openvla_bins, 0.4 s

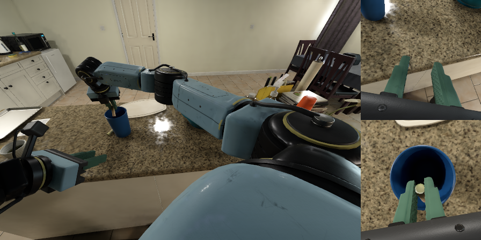R -329 -63 633, -8 53 85, 98 -11 16, 12. L -240 105 371, 25 3 97, 95 20 -25, 32. Camera 540, 0 -77 -64

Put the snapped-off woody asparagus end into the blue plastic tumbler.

127 160 161 128 128 128 0 128 128 128 128 128 128 74
